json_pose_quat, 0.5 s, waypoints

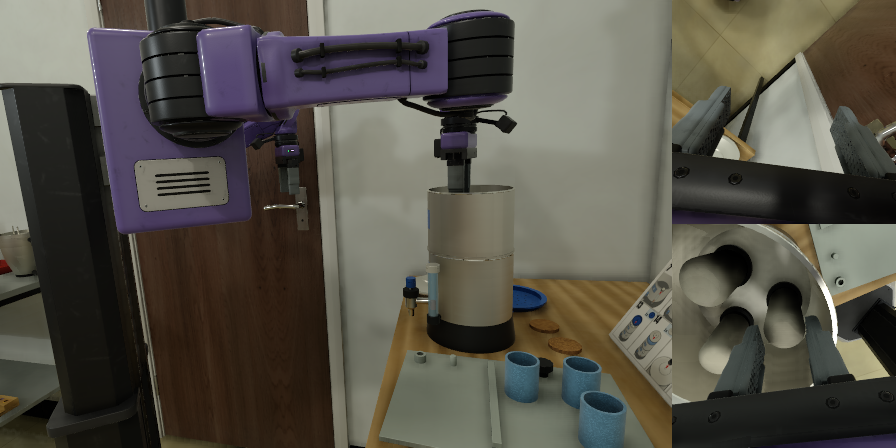R 551 -80 307, 0 0 -100, -79 -62 0, 40. L 326 385 312, 0 0 -100, 0 100 0, 94. Base. Camera 47 -699 398, 35 92 -17, 93 -37 -6
{"right": {"position": [0.551, -0.080, 0.307], "rotation": [0.001, -0.899, 0.438, 0.000], "gripper": 0.040}, "left": {"position": [0.326, 0.385, 0.312], "rotation": [0.002, -0.001, -1.000, 0.001], "gripper": 0.094}, "base": [0.000, 0.000, 0.000]}

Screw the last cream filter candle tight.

{"right": {"position": [0.550, -0.080, 0.311]}}
